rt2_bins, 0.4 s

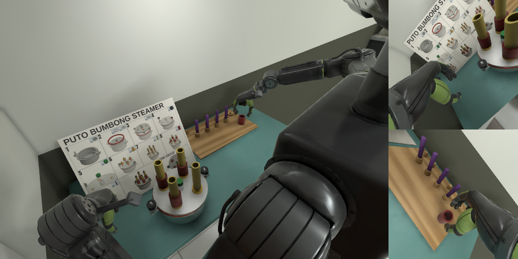R 505 -368 895, -1 0 -100, 95 31 -1, 49, tips 15 15 124, 23 79 125, 7 79 125, -10 40 66, -21 39 60. L 369 368 973, 0 0 -100, -93 36 0, 41, tips 15 -19 124, 23 -75 125, 6 -75 125, -10 -40 66, -22 -39 60. Base. Camera 11 356 1470, 61 -49 -62, -66 -75 -6

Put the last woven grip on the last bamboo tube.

0 128 129 123 128 128 128 124 128 128 128 128 128 128 128 128 128 128 128 128 128 128 128 128 128 128 128 128 128 147 128 128 128 128 128 128 128 128 128 128 128 128 128 128 128 128 128 128
